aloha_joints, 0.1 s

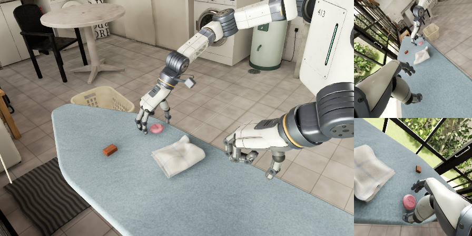R joints 70 27 -89 72 59 -42 27, 569 -58 903, 1 1 -100, 88 47 1, 72, tips 15 3 124, 24 91 126, 7 90 125, -10 40 66, -22 39 60. L joints 49 102 -57 118 119 -44 -40, 359 295 1045, 5 -6 -100, -70 71 -8, 61, tips 15 -9 124, 24 -85 126, 6 -85 125, -10 -40 66, -21 -39 59. Torso joints 643. Camera 516 680 1440, -2 -82 -57, -100 6 -5
[0.849, 1.784, -0.998, 2.065, 2.086, -0.769, -0.701, 0.64, 0.015, -0.009, 0.124, 0.024, -0.085, 0.126, 0.006, -0.085, 0.125, -0.010, -0.040, 0.066, -0.021, -0.039, 0.059, 1.228, 0.479, -1.556, 1.264, 1.036, -0.732, 0.470, 0.75, 0.015, 0.003, 0.124, 0.024, 0.091, 0.126, 0.007, 0.090, 0.125, -0.010, 0.040, 0.066, -0.022, 0.039, 0.060, 0.643]

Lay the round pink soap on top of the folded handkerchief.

[0.848, 1.784, -0.998, 2.065, 2.085, -0.769, -0.701, 0.64, 0.015, -0.009, 0.124, 0.024, -0.085, 0.126, 0.006, -0.085, 0.126, -0.010, -0.040, 0.066, -0.021, -0.039, 0.059, 1.212, 0.471, -1.559, 1.249, 1.022, -0.716, 0.473, 0.76, 0.015, 0.002, 0.124, 0.024, 0.091, 0.126, 0.007, 0.090, 0.125, -0.010, 0.040, 0.066, -0.021, 0.039, 0.059, 0.643]
